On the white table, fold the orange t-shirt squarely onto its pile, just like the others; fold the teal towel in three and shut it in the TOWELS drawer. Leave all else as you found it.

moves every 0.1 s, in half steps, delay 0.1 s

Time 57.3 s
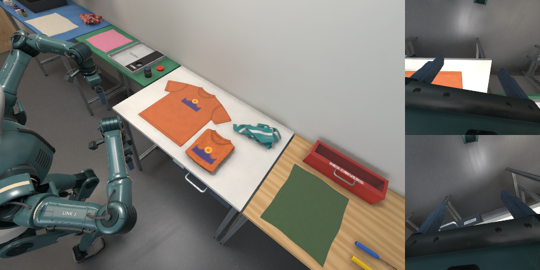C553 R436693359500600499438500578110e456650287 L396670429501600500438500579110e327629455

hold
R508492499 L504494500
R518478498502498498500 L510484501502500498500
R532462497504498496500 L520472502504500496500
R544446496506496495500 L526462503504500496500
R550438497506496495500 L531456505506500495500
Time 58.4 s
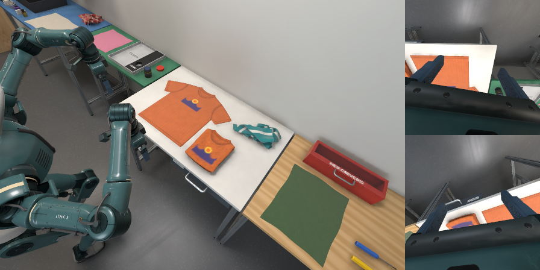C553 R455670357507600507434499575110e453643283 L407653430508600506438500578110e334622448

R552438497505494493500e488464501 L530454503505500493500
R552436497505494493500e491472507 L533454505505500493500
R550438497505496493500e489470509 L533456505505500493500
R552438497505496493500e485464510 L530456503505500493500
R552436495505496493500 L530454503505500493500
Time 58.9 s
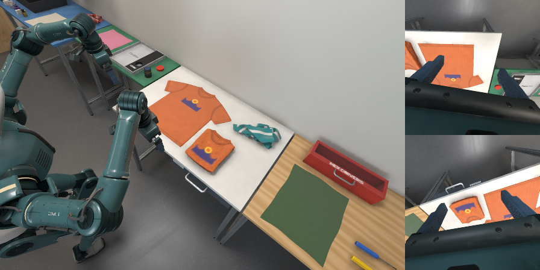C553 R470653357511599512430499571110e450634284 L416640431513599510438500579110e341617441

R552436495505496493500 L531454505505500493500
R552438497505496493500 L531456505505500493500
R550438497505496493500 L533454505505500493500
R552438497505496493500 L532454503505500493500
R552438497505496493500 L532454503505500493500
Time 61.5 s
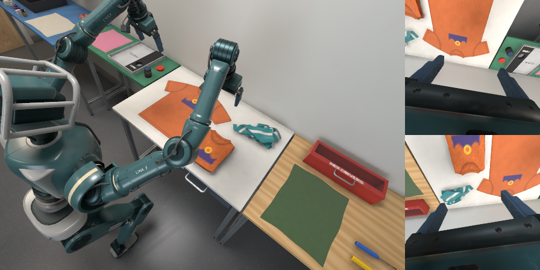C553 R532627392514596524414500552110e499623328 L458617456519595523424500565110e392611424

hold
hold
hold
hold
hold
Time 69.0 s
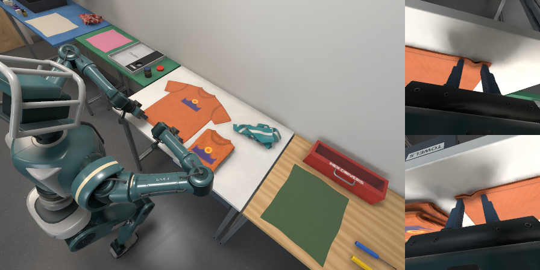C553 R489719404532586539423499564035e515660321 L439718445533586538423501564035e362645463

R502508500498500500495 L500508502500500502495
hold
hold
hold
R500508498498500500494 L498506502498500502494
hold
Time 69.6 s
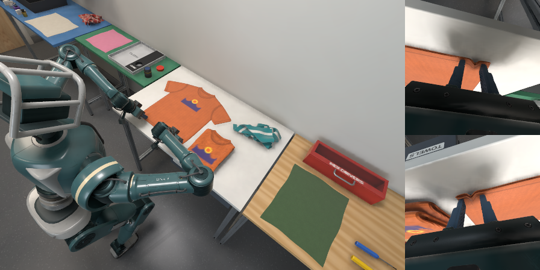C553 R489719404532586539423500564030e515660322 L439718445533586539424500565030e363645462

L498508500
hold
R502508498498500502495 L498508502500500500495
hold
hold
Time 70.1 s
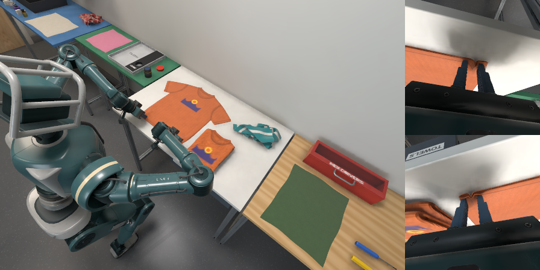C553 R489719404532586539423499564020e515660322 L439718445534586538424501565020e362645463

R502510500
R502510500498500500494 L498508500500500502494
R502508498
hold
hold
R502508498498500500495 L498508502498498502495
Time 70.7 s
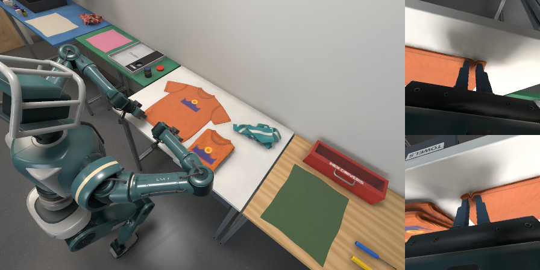C553 R489719404532586539423499564014e515660321 L439718445534586539424501565014e363645463

hold
hold
hold
R502510498498500500497 L498506502500500502497
hold
R502508498498502500503 L498508500
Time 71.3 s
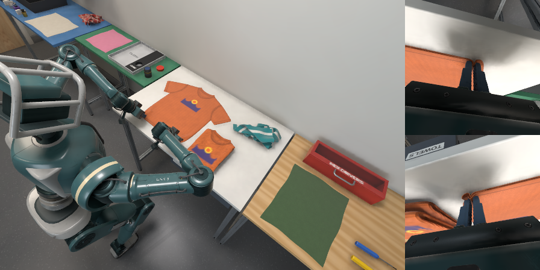C553 R489719404532586540423499564005e515660321 L439718445533586538423501564005e363645462

hold
R502508498498500500495
hold
R502510498
hold
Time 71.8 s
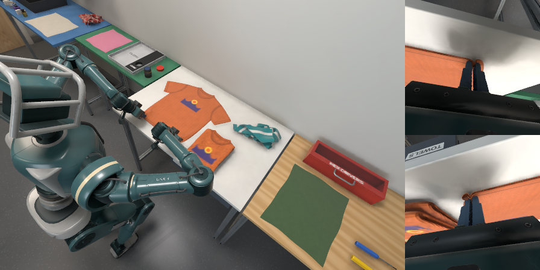C553 R489719404532586540423499564003e515660322 L439718445533586539423501564005e363645462

R502508498
hold
hold
R502510498
hold
R502508498
hold
hold
hold
hold
R502510498
hold
R502508498
hold
hold
hold
R502510498
hold
R502508498
hold
hold
hold
hold
R502510498
hold
R502508498
hold
hold
hold
R502510498
hold
R502508498
hold
hold
hold
hold
R502510498
hold
R502508498
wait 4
R502510498
hold
R502508498
hold
hold
hold
R502510498
hold
hold
R502496500 L502496504498500502500
R504480504 L505480506
R505458510498502500500 L509458511
R505442514498502500500 L512444515500500502500
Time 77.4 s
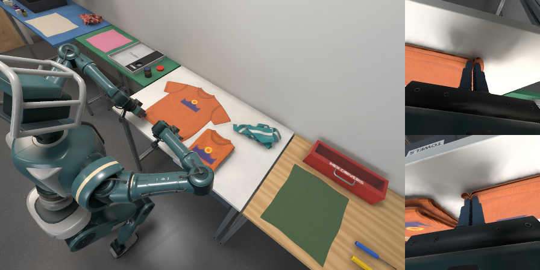C553 R490717405532587539423500564003e515659322 L440715445532587538424500565005e362644462

R510442521 L516444523
R517446530 L519446530
R519448534 L519448534
R519450534 L519450534
R519448534500500500500 L519450534
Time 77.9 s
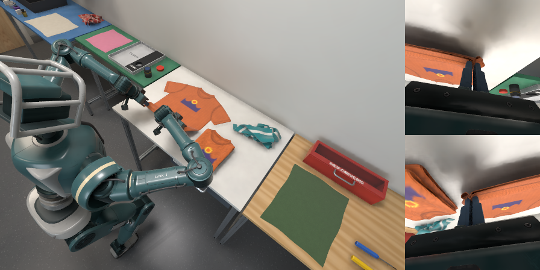C553 R493701412532587538423500564003e513652325 L445700452532587537424500565005e360638461

R519448532 L520448536
R519448532 L520450536
R519450534 L521450534
R519448534 L521448534e509480491
R519450532 L519448534
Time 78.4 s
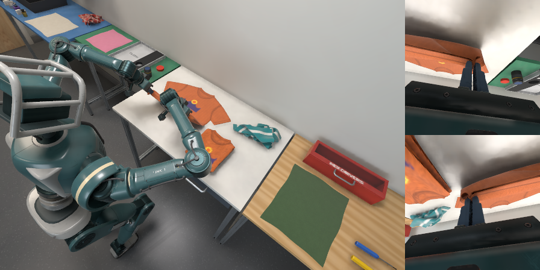C553 R499687421532587537424500564003e511647331 L450685462532587537424500565005e360634459

R517448532 L517448534502498500500
R515446533 L517448534
R513446531502500498500 L513446531502500498500
R511444529 L511442531504500498500
R509442529502500498500 L509442531504500498500
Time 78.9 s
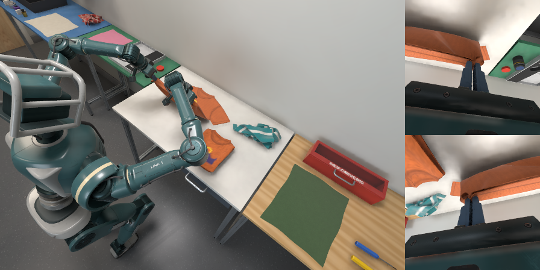C553 R503672430532587538423500564003e508641338 L454671471532587538423500564005e362630457

R511442529504500498500 L511444529504500498500
R511444529504500498500e478470522 L511444531
R511444529 L511442531504500498500
R509442529502500496500 L509442531
R507442527504500496500 L507442529504500498500
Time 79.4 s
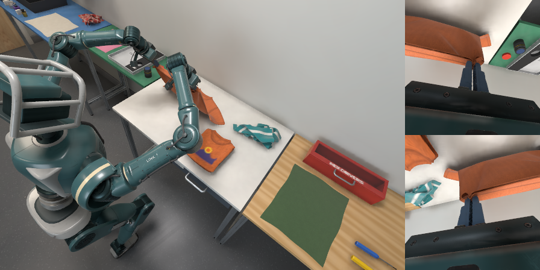C553 R506656439533586540423500564003e502634346 L457655479534585540424500565005e365626454

R502442522504500496500 L504440522504500498500
R495440515506500495500 L497438514506498495500
R489438507508500495500 L489436509508498495500
R486436501507500493500 L484438504508500495500e487474485
R484438500507500493500 L484438500507500493500
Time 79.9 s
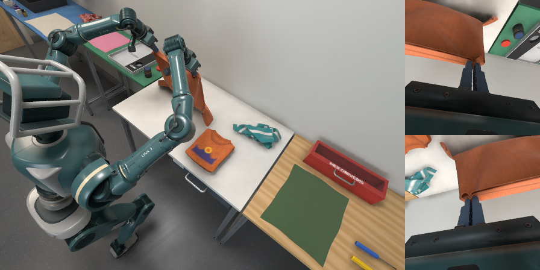C553 R505640443537582544423500564003e495627351 L456638484536582544423500564005e368622451

R482438496507500493500 L482438498507500493500
R477442486507500493500 L477444488509500493500
R474448476507500493500 L474448476509500493500
R471450471509500493500 L471448471509500493500
R471450471509500493500 L471450471509500493500
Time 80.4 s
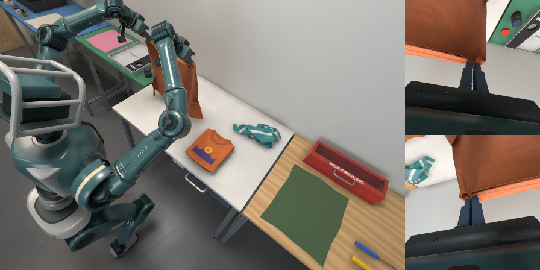C553 R498624439542576550423500564003e491620349 L450622480542576550424500564005e362616448

R469454469509500491500 L469454471509500493500
R467458467509500491500 L467458467509500493500
R466464461509500491500 L466464461509500491500
R466468457509500491500 L466468459509500491500
R464470457509500491500 L464472459509500491500
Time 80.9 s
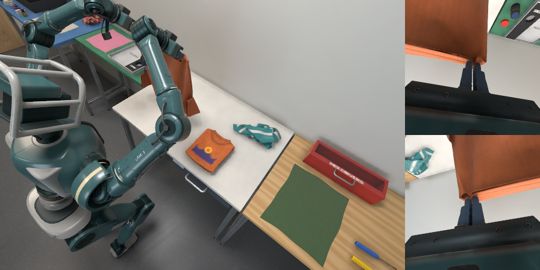C553 R489612430548567557423500564003e491614341 L441611470548567556424500564005e352612446

R464470457509500493500 L464472457509500491500e458488486
R464472457511500493500 L462472456511500493500
R463474453511500491500 L462474456511500493500
R461482454507500491500 L464480455507500493500
R461488454505500493500 L461488454505500493500
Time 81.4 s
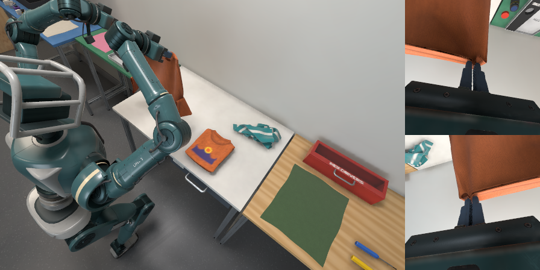C553 R479605418553557563423500564003e491611332 L431603458553557563424500564005e341609442

R459490452506500495500 L459492454506500495500
R461490454506500495500 L462490456508500495500
R470492465504500496500 L470492465
R482496478504500498500 L480496476502500498500
R491500491 L491498489
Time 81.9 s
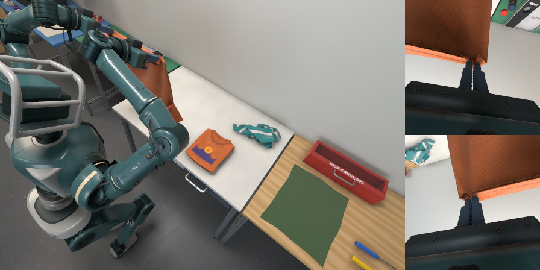C553 R470602406555551566423500564003e490608326 L421601447555551566424500565005e333609440

R498500496 L498500498
L500500502500498500500
hold
hold
hold
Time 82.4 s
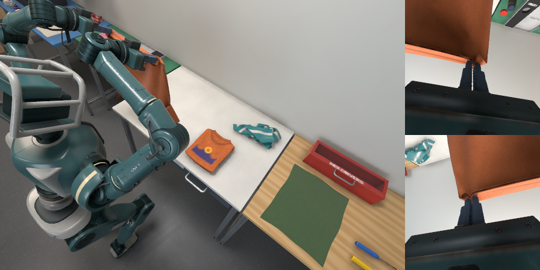C553 R469602405555551566423500564003e490608325 L421601446555551566423500564005e332609440

hold
hold
hold
hold
hold
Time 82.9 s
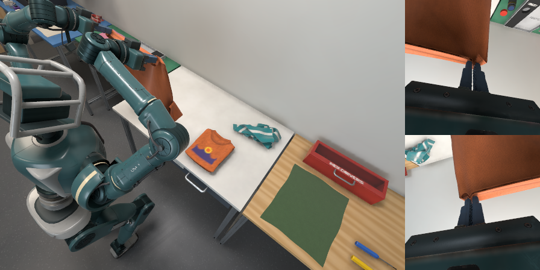C553 R469602405555551566423500564003e490608325 L421601446555551566423500564005e332609440

hold
hold
hold
hold
hold
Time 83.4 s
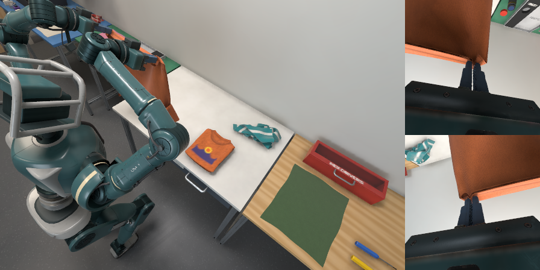C553 R469602405555551566423500564003e490608325 L421601446555551566423500564005e332609440

hold
hold
hold
hold
hold
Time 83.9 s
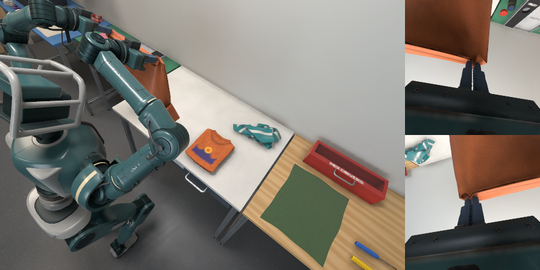C553 R469602405555551566423500564003e490608325 L421601446555551566423500564005e332609440

hold
hold
hold
hold
hold
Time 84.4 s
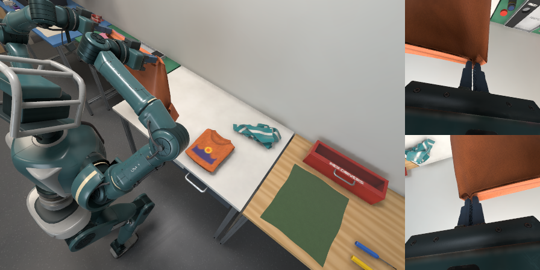C553 R469602405555551566423500564003e490608325 L421601446555551566423500564005e332609440

hold
hold
hold
hold
hold
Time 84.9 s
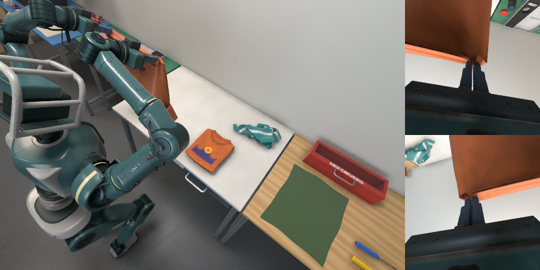C553 R469602405555551566423500564003e490608325 L421601446555551566423500564005e332609440

hold
hold
hold
hold
hold
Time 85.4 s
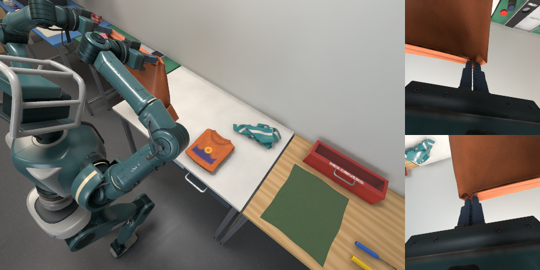C553 R469602405555551566423500564003e490608325 L421601446555551566423500564005e332609440

hold
hold
hold
hold
hold
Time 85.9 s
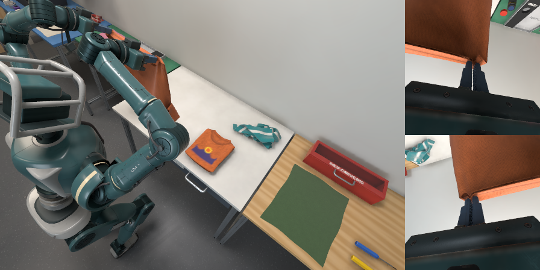C553 R469602405555551566423500564003e490608325 L421601446555551566423500564005e332609440

hold
hold
hold
hold
hold
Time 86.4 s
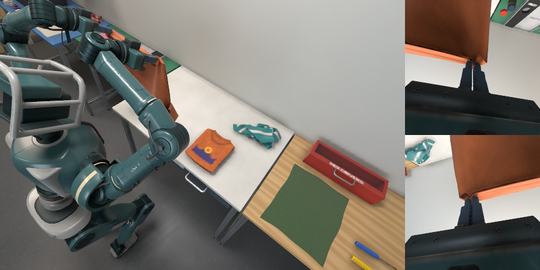C553 R469602405555551566423500564003e490608325 L421601446555551566423500564005e332609440

hold
hold
hold
hold
hold
hold
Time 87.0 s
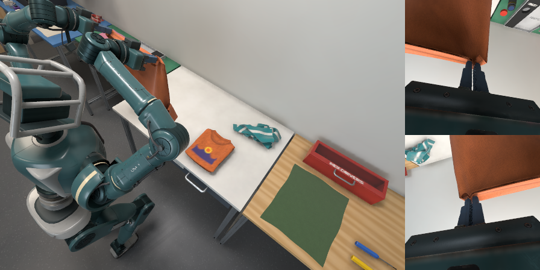C553 R469602405555551566423500564003e490608325 L421601446555551566423500564005e332609440

hold
hold
hold
hold
hold
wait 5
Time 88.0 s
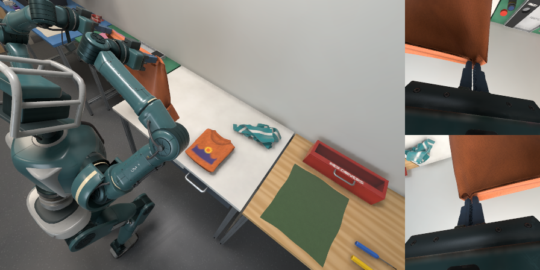C553 R469602405555551566423500564003e490608325 L421601446555551566423500564005e332609440

hold
hold
hold
hold
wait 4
B498501500
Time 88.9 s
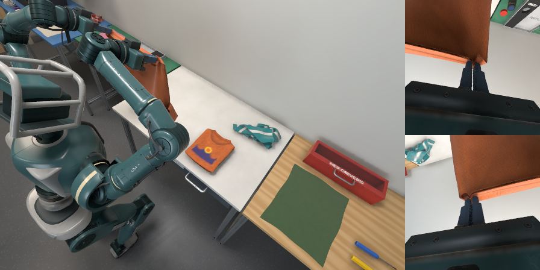C553 R469602405555551566423500564003e490608325 L421601446555551566423500564005e332609440

B490502500
B476504500
B462506500
B455508500
B457508500
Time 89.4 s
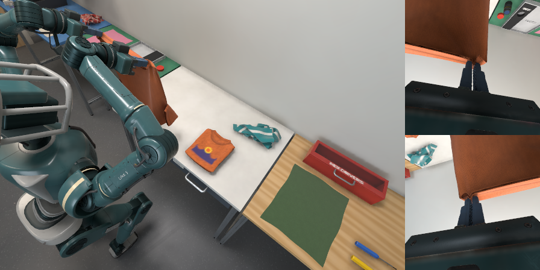C553 R460602398555551566423500564003e482608319 L411601438555551566423500564005e325609434

B467506500
B483503500
hold
hold
hold
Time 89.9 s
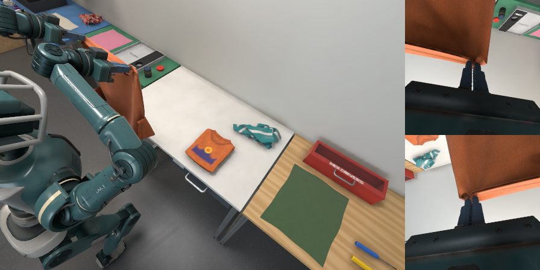C553 R450602390555551566423500564003e471608309 L402601431555551566423500564005e313609424

hold
hold
hold
hold
hold
